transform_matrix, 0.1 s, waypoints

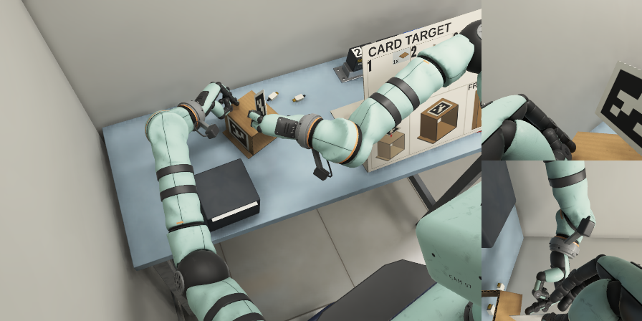R 548 -33 158, 74 -20 -65, 51 79 34, 13, tips 13 26 105, 18 52 105, 4 52 105. L 649 -26 109, -17 -67 -72, -74 57 -36, 0, tips 18 -37 67, 14 -41 105, 5 -37 63. Base. Camera 150 275 872, 42 -26 -87, -56 -83 -2
right matrix: -0.447 0.509 0.735 0.548 0.578 0.792 -0.197 -0.033 -0.683 0.337 -0.648 0.158; gripper: 0.013; thumb: 0.013 0.026 0.105; index: 0.018 0.052 0.105; middle: 0.004 0.052 0.105
left matrix: -0.656 -0.735 -0.170 0.649 -0.467 0.573 -0.673 -0.026 0.593 -0.362 -0.719 0.109; gripper: 0.000; thumb: 0.018 -0.037 0.067; index: 0.014 -0.041 0.105; middle: 0.005 -0.037 0.063
base: 0.000 0.000 0.000

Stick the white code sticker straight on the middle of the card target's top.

right matrix: -0.393 0.540 0.744 0.551 0.641 0.741 -0.199 -0.033 -0.659 0.399 -0.638 0.162; thumb: 0.013 0.026 0.104; middle: 0.004 0.053 0.105
left matrix: -0.614 -0.779 -0.126 0.653 -0.532 0.526 -0.664 -0.020 0.583 -0.341 -0.737 0.122; index: 0.014 -0.042 0.105; middle: 0.005 -0.037 0.062
